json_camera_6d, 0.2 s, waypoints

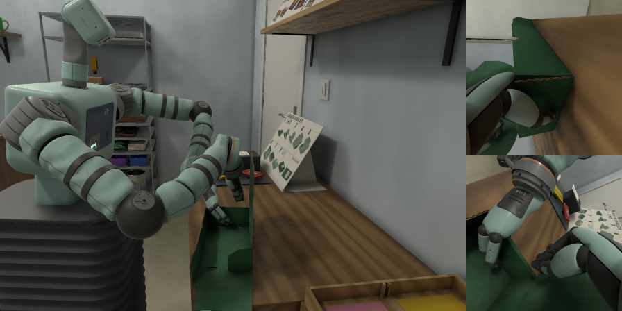R 16 128 950, 27 93 26, -2 -26 96, 0, tips 11 41 103, 19 38 104, 3 41 104. L -18 200 978, 64 75 19, -8 -18 98, 6, tips 12 -32 103, 18 -49 105, 4 -51 105. Camera 1276, 2 -96 -27
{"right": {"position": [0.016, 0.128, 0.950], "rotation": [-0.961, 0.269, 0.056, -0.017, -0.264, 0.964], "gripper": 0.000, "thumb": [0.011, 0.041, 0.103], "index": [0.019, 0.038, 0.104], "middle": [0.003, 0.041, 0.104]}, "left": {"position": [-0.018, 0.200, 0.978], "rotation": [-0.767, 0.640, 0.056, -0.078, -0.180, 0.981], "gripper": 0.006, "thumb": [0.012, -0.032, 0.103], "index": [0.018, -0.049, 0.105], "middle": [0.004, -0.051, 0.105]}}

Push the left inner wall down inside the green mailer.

{"right": {"position": [0.016, 0.137, 0.954], "rotation": [-0.961, 0.271, 0.059, -0.016, -0.267, 0.963], "gripper": 0.000, "thumb": [0.014, 0.050, 0.098], "index": [0.017, 0.031, 0.101], "middle": [0.004, 0.036, 0.102]}, "left": {"position": [-0.018, 0.205, 0.980], "rotation": [-0.751, 0.657, 0.064, -0.076, -0.182, 0.980], "gripper": 0.000, "thumb": [0.014, -0.040, 0.100], "index": [0.017, -0.045, 0.103], "middle": [0.004, -0.049, 0.104]}}
